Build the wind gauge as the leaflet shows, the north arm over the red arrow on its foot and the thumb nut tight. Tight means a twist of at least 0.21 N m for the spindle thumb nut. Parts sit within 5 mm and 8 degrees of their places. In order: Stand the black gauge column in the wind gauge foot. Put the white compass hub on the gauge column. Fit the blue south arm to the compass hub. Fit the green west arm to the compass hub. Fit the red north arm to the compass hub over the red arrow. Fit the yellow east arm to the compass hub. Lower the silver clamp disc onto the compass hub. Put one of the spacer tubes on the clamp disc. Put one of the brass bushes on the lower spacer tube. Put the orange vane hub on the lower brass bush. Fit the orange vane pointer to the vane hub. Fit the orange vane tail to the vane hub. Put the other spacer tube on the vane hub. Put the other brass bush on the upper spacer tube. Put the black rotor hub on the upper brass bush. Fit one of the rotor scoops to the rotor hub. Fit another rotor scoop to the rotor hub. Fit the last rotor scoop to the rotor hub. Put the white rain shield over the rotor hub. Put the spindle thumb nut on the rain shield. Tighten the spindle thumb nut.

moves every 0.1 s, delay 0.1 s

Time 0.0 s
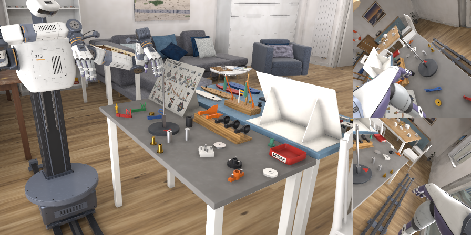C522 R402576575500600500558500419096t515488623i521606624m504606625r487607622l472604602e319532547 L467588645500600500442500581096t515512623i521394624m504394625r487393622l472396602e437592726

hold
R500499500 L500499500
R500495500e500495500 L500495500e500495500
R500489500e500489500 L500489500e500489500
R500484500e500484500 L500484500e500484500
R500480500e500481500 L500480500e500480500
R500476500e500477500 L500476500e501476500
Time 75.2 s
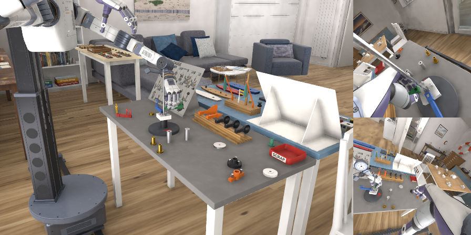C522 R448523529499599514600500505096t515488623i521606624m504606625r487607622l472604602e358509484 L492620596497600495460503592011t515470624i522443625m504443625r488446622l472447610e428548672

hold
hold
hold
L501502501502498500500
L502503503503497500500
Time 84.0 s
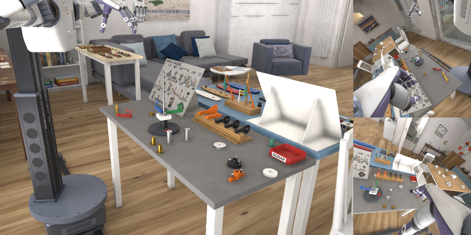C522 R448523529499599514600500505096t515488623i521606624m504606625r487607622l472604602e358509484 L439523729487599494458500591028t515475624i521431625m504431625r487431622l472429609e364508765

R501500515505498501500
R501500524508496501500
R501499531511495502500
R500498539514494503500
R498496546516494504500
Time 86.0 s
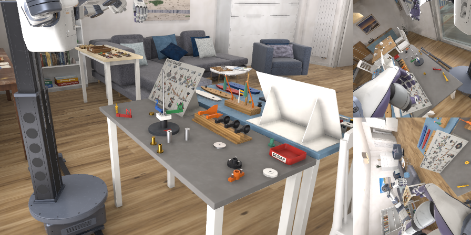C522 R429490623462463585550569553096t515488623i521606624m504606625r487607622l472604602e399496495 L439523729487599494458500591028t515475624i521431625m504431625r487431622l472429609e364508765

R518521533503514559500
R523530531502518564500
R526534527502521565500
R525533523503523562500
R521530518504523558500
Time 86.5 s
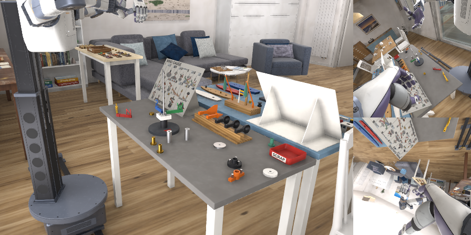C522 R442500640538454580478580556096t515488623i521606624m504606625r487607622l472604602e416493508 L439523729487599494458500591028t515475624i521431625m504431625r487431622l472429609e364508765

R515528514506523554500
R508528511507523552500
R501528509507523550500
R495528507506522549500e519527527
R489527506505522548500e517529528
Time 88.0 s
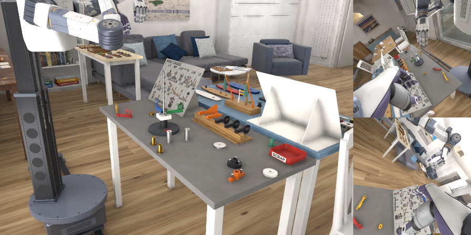C522 R428539645521597508508490599096t515488623i521606624m504606625r487607622l472604602e438529545 L439523729487599494458500591028t515475624i521431625m504431625r487431622l472429609e364507765

R486502496497509515500e499513511
R489501497497507513500e499511510
R492501497498505510500e498508509
R494501498498504506500e500505505
R497500499499502503500e500502503
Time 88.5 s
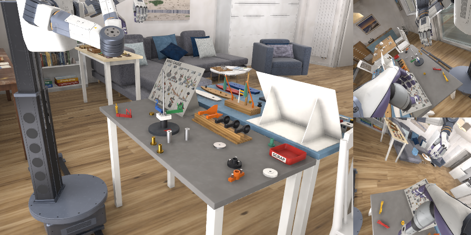C522 R420541643496600502525499597096t515488623i521606624m504606625r487607622l472604602e437536550 L439523729487599494458500591028t515475624i521431625m504431625r487431622l472429609e364507765

hold
R500500500
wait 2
R500516501t500511501i500489501m500488500r500488500l500491505
R500533501
R499547500t500514501i500487500m500488500r500489500l501491504 L500500500
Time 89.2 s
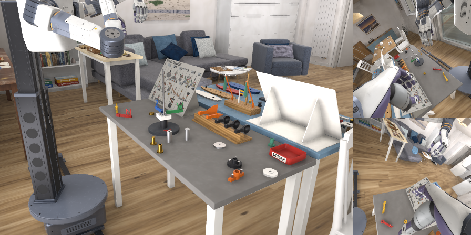C522 R419543643493600502526500596096t515490624i521603625m504603625r488604622l472603603e437538551 L439523729487599494458500591028t515475624i521431625m504431625r487431622l472429609e364507765

R499553500t500512500i500489500m500488500r500488500l501491503
R499558500t500512500i500488500m500488500r500488500l500492502
R499559500500501500500t500512500i500488500m500488500r500488500l500484501
R500558500t500511500i500488500m500488500r500488500l500486501
R501558499t500510500i500490500m500489500r500489500l500489500
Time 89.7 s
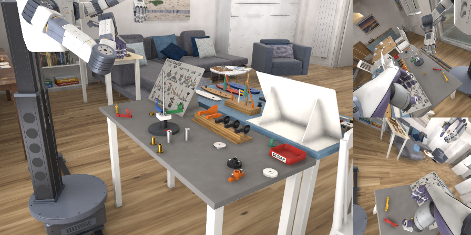C522 R418570643493600501527500596056t515511625i521582625m504583625r488583622l472585609e426554543 L439523729487599494458500591028t515475624i521431625m504431625r487431622l472429609e364507765

R502558498t500508500i500495500m500495500r500495500
R501557498t500502500i500497500m500496500r500496500
R501556499t500499500i500499500m500499500
R500558500t500505499i500495500m500497500
R500558500t500501500i500499500m500499500
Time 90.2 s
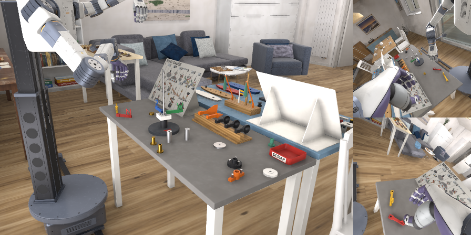C522 R419600642493600501527501596037t515520625i521572625m504572625r488572622l472574609e414565537 L439523729487599494458500591028t515475624i521431625m504431625r487431622l472429609e364507765

R500557499t500508499i500496499m500498499
R500555498t500499500i500502500m500501500
R499550498t500499500m500501500
R499538499
R499526501
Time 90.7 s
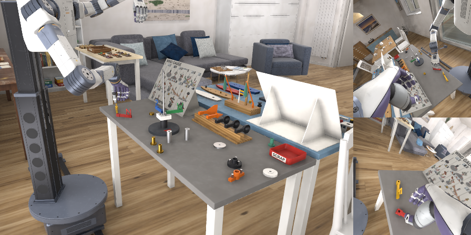C522 R419628642493600501527501596032t515524624i521570625m504571625r488572622l472574609e404573536 L439523729487599494458500591028t515475624i521431625m504431625r487431622l472429609e364507765

R500514501
hold
hold
hold
hold
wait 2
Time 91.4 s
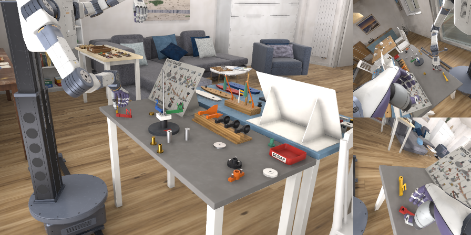C522 R419635642493600502527500596033t515523624i521571625m504571625r488572622l472574609e402575537 L439523729487599494458500591028t515475624i521431625m504431625r487431622l472429609e364507765

R501509501
R501518502
R501523502
R501522502
R500519501
R500514500
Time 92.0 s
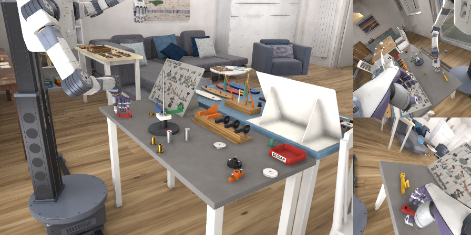C522 R419644643493600501527500596033t515523624i521571625m504571625r488572622l472574609e401577540 L439523729487599494458500591028t515475624i521431625m504431625r487431622l472429609e364507765

R500507500
hold
R500500500
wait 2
Rt500504500i500495500m500495500r500495500l500495500
hold
Rt500504500i500495500m500495500r500494500l500495500
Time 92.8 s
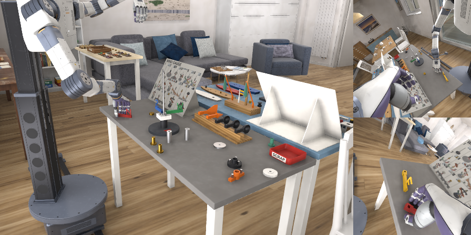C522 R419647643493600502527500596032t515523624i521570625m504570625r488570622l472573609e400578541 L439523729487599494458500591028t515475624i521431625m504431625r487431622l472429609e364507765

Rt500504500i500495500m500495500r500494500l500495500
Ri500495500m500495500r500494500l500495500
Rt500504500i500495500m500495500r500494500l500495500
Rt500504500i500494500m500495500r500494500l500495500
Rt500504500i500494500m500495500r500494500l500495500
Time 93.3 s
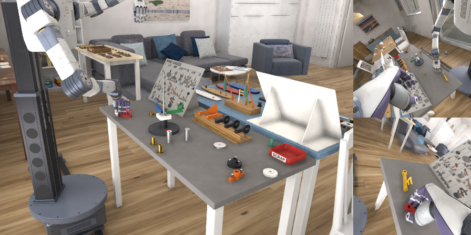C522 R419647643493600502527500596017t515529624i521562626m504562625r488561622l472564609e400578541 L439523729487599494458500591028t515475624i521431625m504431625r487431622l472429609e364507765

Rt500501500i500496500m500495500r500494500l500495500
Rt500499500i500500499m500495500r500494500l500495500
Rt500505499i500496499m500500499r500496500l500494500
Rt500512497i500494498m500500499r500499500
Rt501517495i500491497m500499498
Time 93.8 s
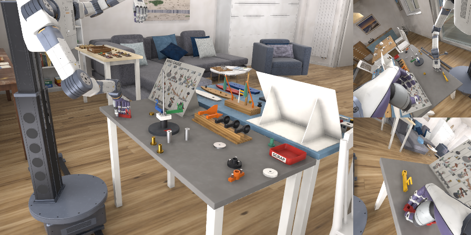C522 R419647643493600502527500596013t516529625i521558625m504556626r487553622l472556609e400578541 L439523729487599494458500591028t515475624i521431625m504431625r487431622l472429609e364507765

Rt500517495i499491497m500497499r500499499
Ri499490497r500497498
R500499500
R500491500
R500482501e507494496
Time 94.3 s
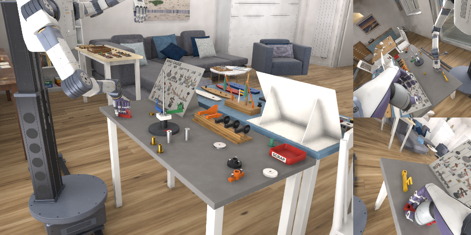C522 R419647643493600502527500596011t516532624i521558626m504557625r487553622l472553609e400578541 L439523729487599494458500591028t515475624i521431625m504431625r487431622l472429609e364507765

R500478501e508493495
R500480500e506495496
R500488500
hold
R500500500
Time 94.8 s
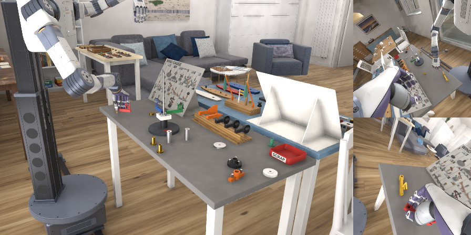C522 R419638643493600502527500596011t516532624i521558626m504557625r487553622l472553609e403575539 L439523729487599494458500591028t515475624i521431625m504431625r487431622l472429609e364507765

hold
hold
R495491493
R488484485
R478488470
R470497459
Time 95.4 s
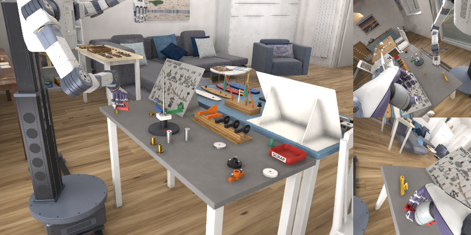C522 R416634639493600502527500596011t516532624i521558626m504557625r487553622l472553609e402574535 L439523729487599494458500591028t515475624i521431625m504431625r487431622l472429609e364507765

R467500452500501501500
R470499451500502501500
R480497449500504500500
R491495445500507500500
R507492447500510500500
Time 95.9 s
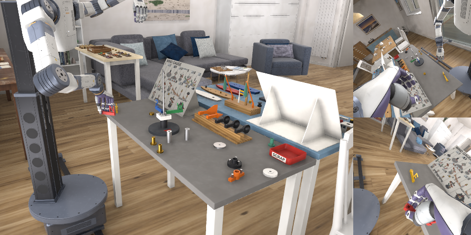C522 R403633614493600502531500595011t516532624i521558626m504557625r487553622l472553609e387566513 L439523729488599494458500591028t515475624i521431625m504431625r487431622l472429609e364507765

R521490450500513501500
R534488456500515501500
R540487460499515500500
R542487463499515500500t499515495r501498499
R543487463500516500500
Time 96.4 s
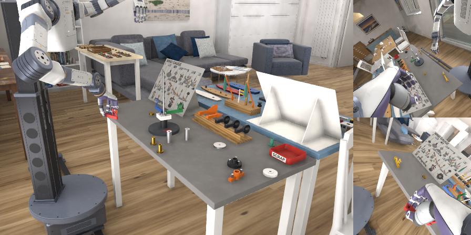C522 R416627590494600504553500585011t516532624i521558626m504557625r487553622l472553609e380549497 L439523729487599494458500591028t515475624i521431625m504431625r487431622l472429609e364507765

R545487464500516500500
R545488465500515500500
R546488465500515500500
R545488465500515500500
R546488469499515500500e508490499
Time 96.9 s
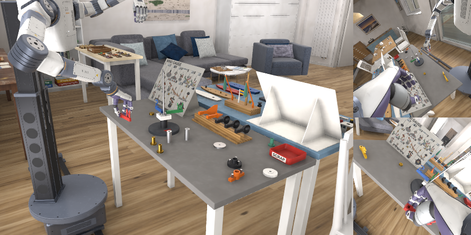C522 R439621572494600506574500567011t515532624i521558626m504557625r487554622l472553609e380539492 L439523729487599494458500591028t515475624i521431625m504431625r487431622l472429609e364507765

R550488473499515499500
R553489485500513499500
R553490498501510500500
R551492516501506500500
R547496530
